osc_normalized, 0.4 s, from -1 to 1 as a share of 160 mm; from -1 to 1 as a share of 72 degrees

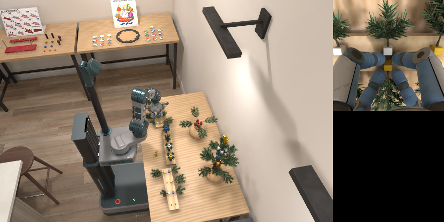R 358 301 45, 0 0 -100, -68 -73 0, 24, tips 0 -21 158, 21 0 158, 0 22 157, -22 0 157. Base. Camera 303 -984 1665, 7 63 -77, 99 -12 -1

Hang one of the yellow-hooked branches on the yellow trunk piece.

[0.000, 0.000, 0.000, 0.000, 0.000, 0.000, 0.84, 0.000, 0.031, 0.000, -0.051, 0.000, -0.001, 0.000, -0.046, 0.001, 0.042, 0.000, 0.000, 0.000, 0.000, 0.000]
